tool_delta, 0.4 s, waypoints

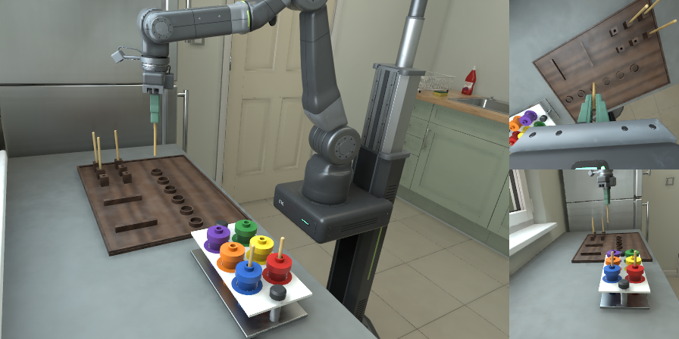R -230 276 947, 0 100 0, -15 0 99, 6. Base. Camera 523, 4 39 92, 100 -9 0

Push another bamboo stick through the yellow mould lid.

R412376496501500500494 B500500500
